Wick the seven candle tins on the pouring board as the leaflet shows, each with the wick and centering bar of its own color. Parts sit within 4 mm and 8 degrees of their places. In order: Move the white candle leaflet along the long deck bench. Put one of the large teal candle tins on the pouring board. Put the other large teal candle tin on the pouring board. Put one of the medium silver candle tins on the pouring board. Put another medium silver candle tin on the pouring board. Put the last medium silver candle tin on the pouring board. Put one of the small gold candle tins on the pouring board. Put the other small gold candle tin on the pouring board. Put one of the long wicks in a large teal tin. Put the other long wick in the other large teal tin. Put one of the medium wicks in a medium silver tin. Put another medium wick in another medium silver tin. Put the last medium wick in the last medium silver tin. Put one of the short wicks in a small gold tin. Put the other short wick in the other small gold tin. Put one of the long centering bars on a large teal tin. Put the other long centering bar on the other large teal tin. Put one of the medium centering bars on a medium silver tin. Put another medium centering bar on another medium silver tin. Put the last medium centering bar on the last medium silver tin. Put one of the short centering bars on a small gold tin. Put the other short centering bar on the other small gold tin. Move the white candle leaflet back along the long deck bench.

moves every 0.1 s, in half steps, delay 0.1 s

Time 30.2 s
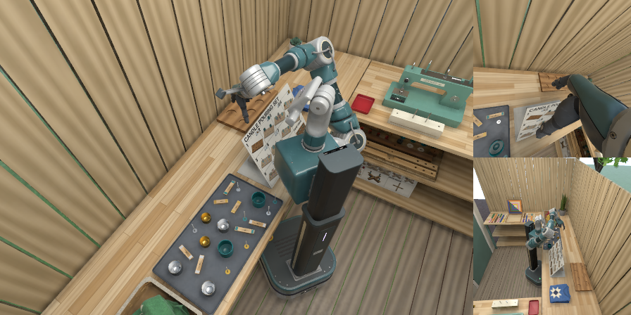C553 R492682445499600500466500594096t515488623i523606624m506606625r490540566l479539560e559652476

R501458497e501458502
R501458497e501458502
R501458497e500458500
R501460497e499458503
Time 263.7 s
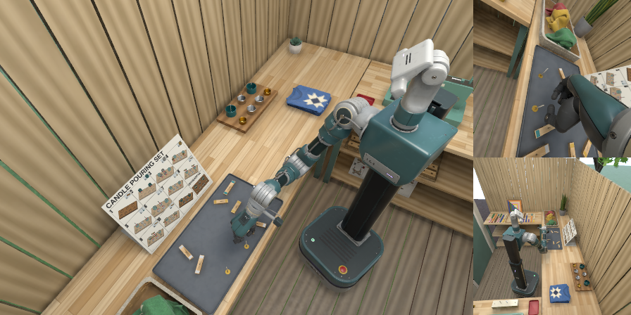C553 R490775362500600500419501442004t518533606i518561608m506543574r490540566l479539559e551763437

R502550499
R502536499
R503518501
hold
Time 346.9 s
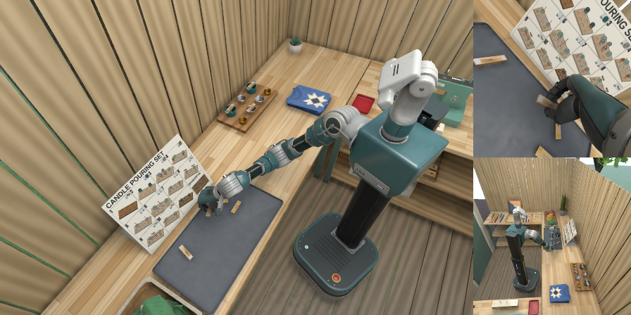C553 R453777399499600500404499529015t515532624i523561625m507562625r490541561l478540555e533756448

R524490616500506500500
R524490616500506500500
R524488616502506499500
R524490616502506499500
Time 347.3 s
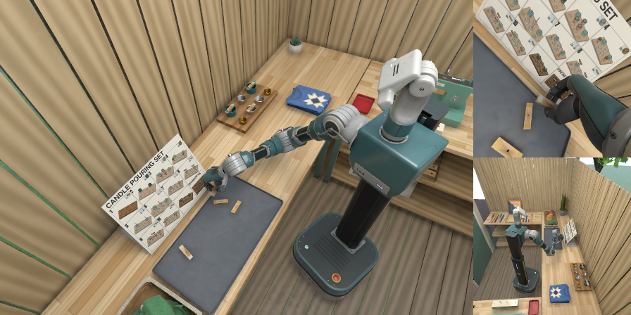C553 R458775422499600500406499533015t515532624i523561625m507562625r490541561l478540555e542753466

R524490616500508500500
R525490617500508500500
R525488617502506499500
R525490617502506499500
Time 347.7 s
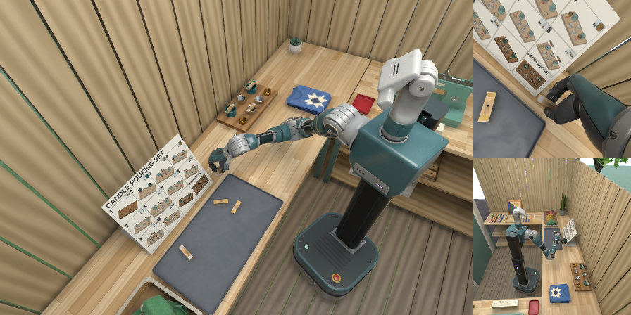C553 R462772445499600500407500537015t515532624i523561625m507562625r490541561l478540555e554750478

R524490616502508499500
R526490615500508500500
R526490615500506500500e550482527
R526490615502506499500e546480527
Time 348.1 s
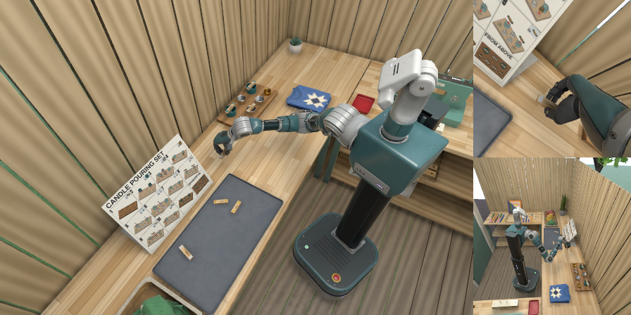C553 R467770469500600500409500541015t515532624i523561625m507562625r490541561l478540555e565748485

R524490616503506501500
R523490614503508501500
R523488614502508499500
R525488613500506500500
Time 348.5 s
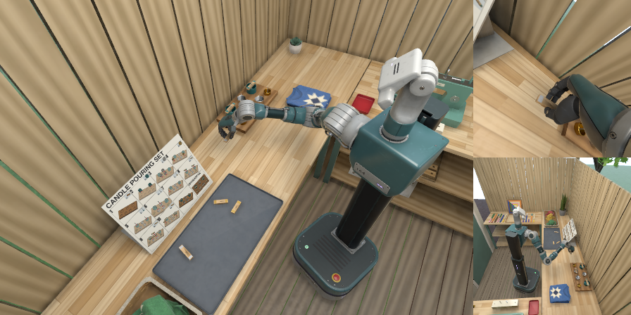C553 R472768492500600500411500545015t515532624i523561625m507562625r490541561l478540555e574744490

R526490615500506500500
R526490615503506501500
R523490614503506501500
R523490614502506499500
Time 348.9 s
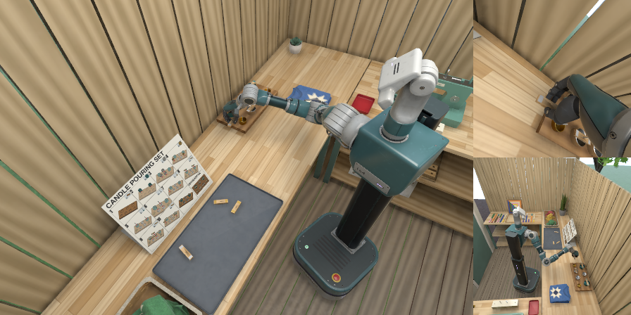C553 R476766516500600500413500549015t515532624i523561625m507562625r490541561l478540555e578741493

R522488612500506500500
R522488612500506500500
R525490613503506501500
R523488614
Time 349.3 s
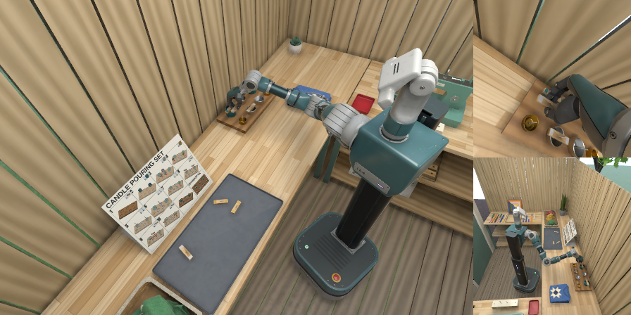C553 R481764539500600499415500552015t515532624i523561625m507562625r490541561l478540555e577736496

R524490611
R520492602
R518498590
R513504564
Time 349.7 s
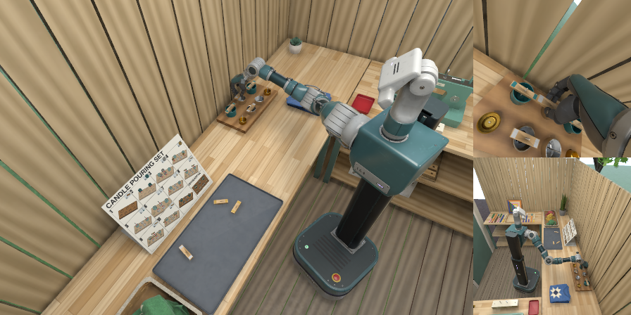C553 R485763562500600500415500553015t515532624i523561625m507562625r490541561l478540555e572729501

R509512537
R503510514
hold
hold
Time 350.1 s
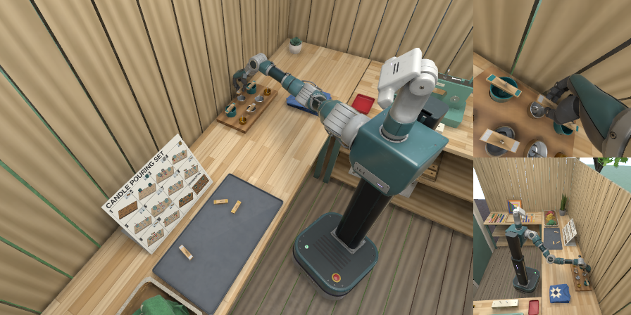C553 R487765572500600500415500553015t515532624i523561625m507562625r490541561l478540555e567725502

R500498496
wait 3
R500498494
R499498492
hold
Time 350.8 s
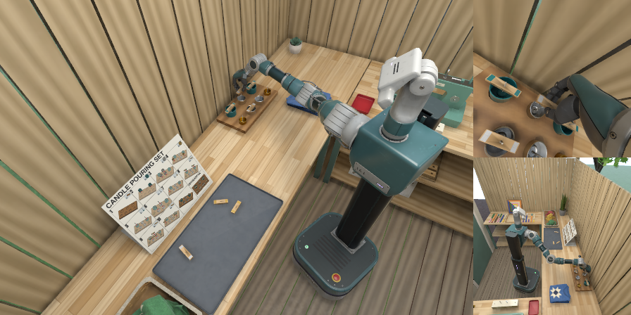C553 R487765572500600501415499553015t515532624i523561625m507562625r490541561l478540555e568725502

hold
hold
R499514498
R497528499
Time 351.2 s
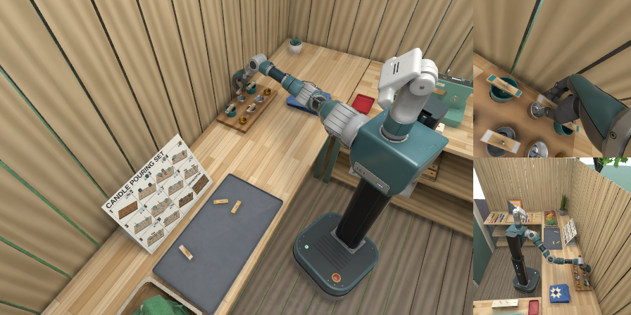C553 R487765572500600501415499553015t515532624i523561625m507562625r490541561l478540555e568725502

R497534497
R498530496
R503528497495498504500
R503526497490500506500
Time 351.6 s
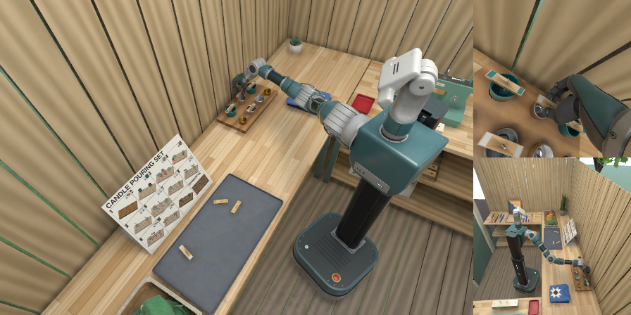C553 R486772572500600501415499553015t515532624i523561625m507562625r490541561l478540555e566727501

R501524497488500507500
R501522497490500506500
R501516497493500505500
R501510497
